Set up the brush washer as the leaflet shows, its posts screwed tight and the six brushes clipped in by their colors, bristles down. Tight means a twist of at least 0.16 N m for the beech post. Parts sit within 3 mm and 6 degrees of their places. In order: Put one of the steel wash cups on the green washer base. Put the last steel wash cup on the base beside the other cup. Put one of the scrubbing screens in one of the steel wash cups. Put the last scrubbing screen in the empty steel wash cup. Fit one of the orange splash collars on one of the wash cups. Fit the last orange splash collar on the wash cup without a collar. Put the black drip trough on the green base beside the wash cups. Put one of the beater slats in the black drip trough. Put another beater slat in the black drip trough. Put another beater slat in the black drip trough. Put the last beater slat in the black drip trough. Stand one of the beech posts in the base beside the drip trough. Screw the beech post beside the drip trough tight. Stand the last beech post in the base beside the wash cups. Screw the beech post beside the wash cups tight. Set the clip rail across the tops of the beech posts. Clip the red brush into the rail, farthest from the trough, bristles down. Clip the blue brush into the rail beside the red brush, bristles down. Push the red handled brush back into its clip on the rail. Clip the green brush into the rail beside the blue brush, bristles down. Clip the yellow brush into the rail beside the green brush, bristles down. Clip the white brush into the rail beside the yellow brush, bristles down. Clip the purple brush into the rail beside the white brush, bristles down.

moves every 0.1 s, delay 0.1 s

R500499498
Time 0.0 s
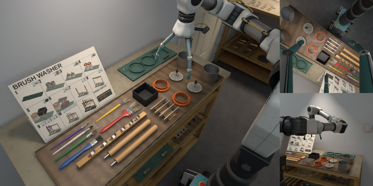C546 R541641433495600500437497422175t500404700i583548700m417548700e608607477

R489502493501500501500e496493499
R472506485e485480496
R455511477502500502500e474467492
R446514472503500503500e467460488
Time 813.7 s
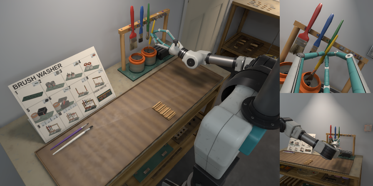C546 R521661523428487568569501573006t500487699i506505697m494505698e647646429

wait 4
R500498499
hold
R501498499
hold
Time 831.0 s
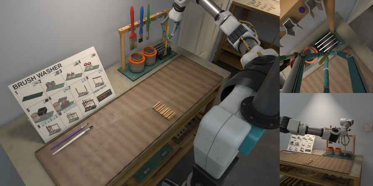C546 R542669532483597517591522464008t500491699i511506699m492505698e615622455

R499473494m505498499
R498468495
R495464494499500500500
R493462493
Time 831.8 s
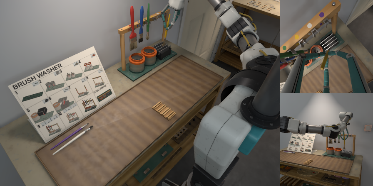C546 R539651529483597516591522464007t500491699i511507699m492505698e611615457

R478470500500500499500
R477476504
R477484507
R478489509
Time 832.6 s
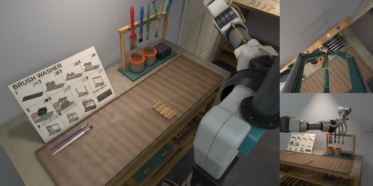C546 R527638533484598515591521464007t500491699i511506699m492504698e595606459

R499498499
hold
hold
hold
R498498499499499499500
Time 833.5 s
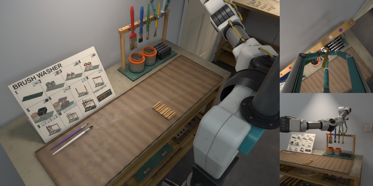C546 R525638534485598513592518466007t500491699i511506699m492504698e591604459

R493497502497496496500
R494498501498497497500
R496498501499497498500
R497498500
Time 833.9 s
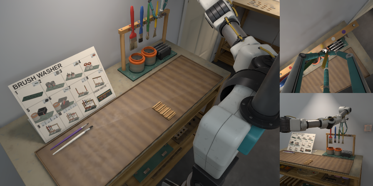C546 R523638535489599509594514469007t500491699i511506699m492504698e584599459

R498498500500499499500
R499498499
hold
R500498498
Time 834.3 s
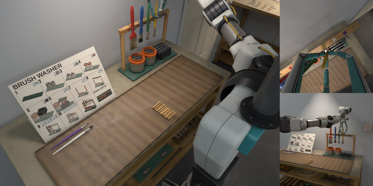C546 R523638535490599509595512470007t500491699i511506699m492504698e581597458

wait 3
R500498498
R499499499
R498499500
R498499500
R498499499
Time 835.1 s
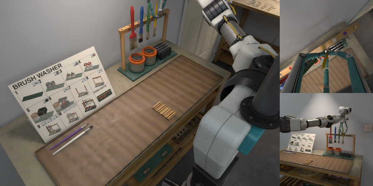C546 R522638536490599509595512470007t500491699i511506699m492504698e580596458

hold
R499499498
hold
R499498499
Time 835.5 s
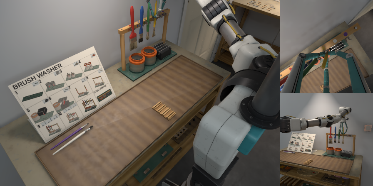C546 R522638536490599509595512470007t500491699i511506699m492504698e579595458

hold
hold
hold
R500499498
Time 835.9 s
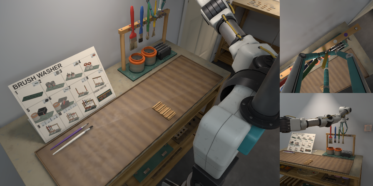C546 R521638537490599509595512470007t500491699i511506699m492504698e578595458

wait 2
R500499498
R500499497
Rt500503499i493495497m506498498
hold
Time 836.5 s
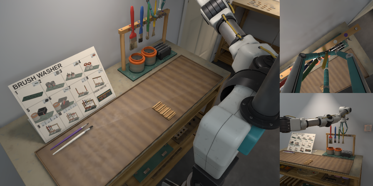C546 R521638537490599509595512470007t500491699i511506699m492504698e578594458

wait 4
Ri494496497m504499498
Rt500502499
Ri496497498m502500499
Rt500501500i497498499m501500500
hold
Ri497499499m500501500
Rt500501500i498499500
hold
Rt500499500
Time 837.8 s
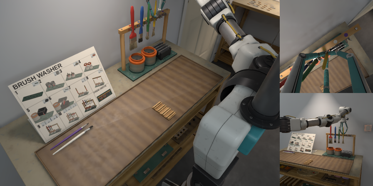C546 R521638537490599509595512470009t500491699i512507699m492505698e578595458

hold
Rm500500501
Rt500501500m499500501
hold
R501499497
Ri499499500
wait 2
R500499497
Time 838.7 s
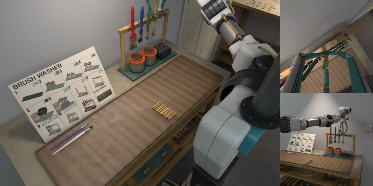C546 R521638537490599509595512470010t500490700i512507700m491505699e578595458

Ri499500500
Rt500499500i501500500
Rt500498500i501501500m499501500
Rt500497500i502501500m498501500
hold
Rt500497500i502501500m498501500
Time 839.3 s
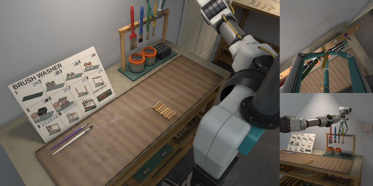C546 R521638537490599509595512470014t500488700i513508700m489506699e578595458

Rt500496500m497502500
Rt500497500i500501500
hold
Rt500498500i501501500m497501501
hold
Rt500497500i502501500m497501501
Rt500497500i503501500m497502500
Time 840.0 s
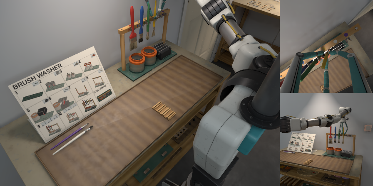C546 R521638537490599509595512470023t500482700i515509700m484509700e578595458

hold
hold
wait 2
R501495497t500496500i503502500m497502500
R501491497t500498500i502501500m498501500
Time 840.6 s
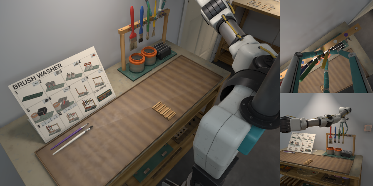C546 R521638537490599509595512470029t500479700i518510700m482511700e578595458

R501485497500501500500t500493500i506504500m494503500
R501482495500502500500t500498500i502501500m498501500
R501480493500504500500t500494500i505503500m495503500
R501481489500505500500
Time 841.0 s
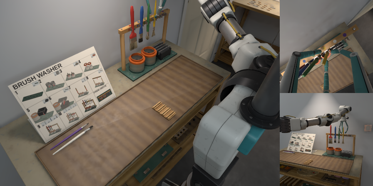C546 R521634537490599509594512469040t500473700i523513700m477513700e578592458

R502482486501506501500
R504484482501506501500
R508486479502504502500
R513489476502502502500
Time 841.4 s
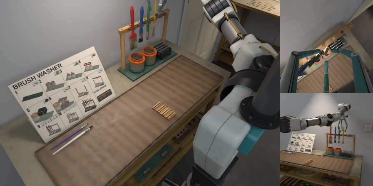C546 R522629533490599510592513463047t500470700i526515700m474515700e580593458

R518491473503502504500
R523494469504502505500
R524497467505504506500e556522499
R523500467504504505500
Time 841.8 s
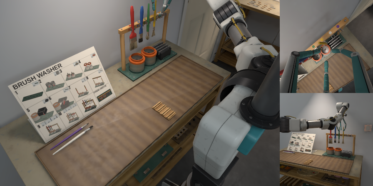C546 R527627526486598515590519461047t500470700i526515700m474515700e593600459

R516501474503504504500
R508501484501502502500
hold
R500499497
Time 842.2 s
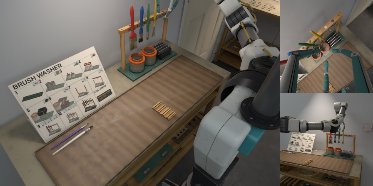C546 R532627519482596519588524459047t500470700i526515700m474515700e607605458

hold
hold
hold
hold
R500498499
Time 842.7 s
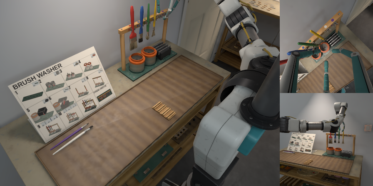C546 R532627519483597519588524459047t500470700i526515700m474515700e607605458

hold
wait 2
R499502491500501501500
R497506484500502503500
R495512475500503506500
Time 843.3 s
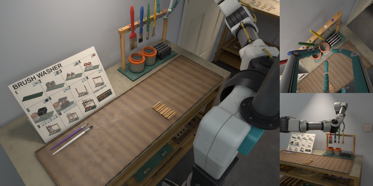C546 R532627518482597519588524458047t500470700i526515700m474515700e607605458

R492515470500505509500
R486519464498507511500
R481521460496509512500
R474524457493510512500
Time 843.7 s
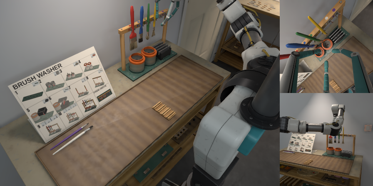C546 R529633509475595520582532453047t500470700i526515700m474515700e614610457

R469527455490510511500
R465530454488510509500
R463532453486510507500
R462532453486509504500
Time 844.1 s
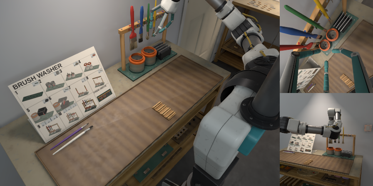C546 R518641495466593514572536441047t500470700i526515700m474515700e617617455

R461532452485509502500
R459530452485508501500
R457528452485508500500
R456526451486508499500
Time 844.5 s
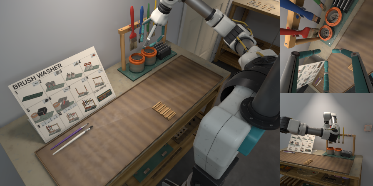C546 R506652480464593502565527429047t500470700i526515700m474515700e611623456

R456525450486508498500t500503500i497498500m503498500
R456524450486508497500t500504499i495497499m505497499
R456523451487508497500t500506499i492495498m508495498
R456521451488509497500t500501500i498499500m502499500
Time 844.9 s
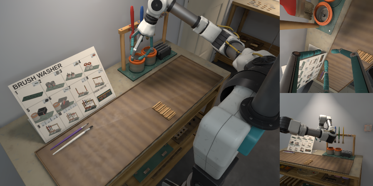C546 R492660464466594491559513420039t500473699i522513699m477513699e598629455

R457519452489509496500t500501501i499499501m501500501
R459518450489509496500t500501500i499500500m501500500e457518489
R459517450490510496500t500506499i493496498m507496498
R458519448491510496500t500501500i499499500m501499500
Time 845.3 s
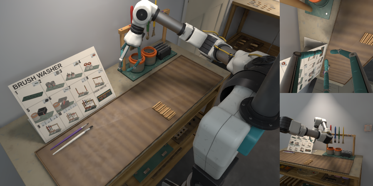C546 R478666448469593482551500414033t500475699i519511699m480511699e584634453

R457519447493511495500t500504499i495497499m505497499
R457519447494511495500t500500501i501501501m499500501
R457517448495512495500t500502500i498499500m501499500
R458517445497512495500t500504499i495497499m505497499
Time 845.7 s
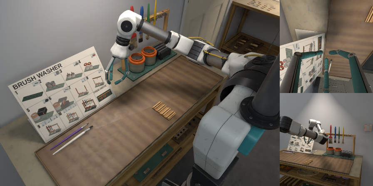C546 R465673432472593478539490409026t500479699i516509699m484509699e569639448

R459518444498512494500t500503500i500500501m501500501
R459520444497512493500t500503500i497499500m503499500
R459521446497512491500t500499501i503502501m498502501
R460522448498513490500t500500501e448504467
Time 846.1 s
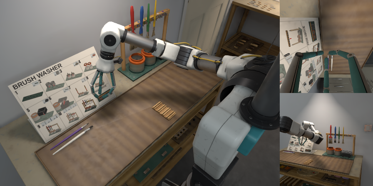C546 R451679415476594478526484405020t500482699i513508699m486508699e554641441

R462521448500514490500
R462519447502515490500i501500500
R462517446504516491500
R460517445506516491500
